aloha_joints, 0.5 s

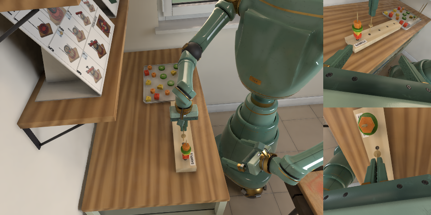R joints 60 6 -55 63 87 -120 32, 541 -65 919, 0 0 -100, 79 -62 0, 3. L joints 32 34 -27 78 128 -89 -54, 487 162 939, 5 -89 -45, -100 -5 0, 110. Torso joints 394. Camera 986 400 1719, -41 -56 -72, -77 64 -6
[0.552, 0.592, -0.479, 1.369, 2.235, -1.545, -0.949, 1.00, 1.055, 0.099, -0.967, 1.095, 1.513, -2.090, 0.564, 0.03, 0.394]

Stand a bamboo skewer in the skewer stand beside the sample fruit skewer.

[0.552, 0.592, -0.479, 1.368, 2.236, -1.545, -0.949, 1.00, 1.045, 0.099, -0.969, 1.087, 1.494, -2.066, 0.546, 0.00, 0.394]
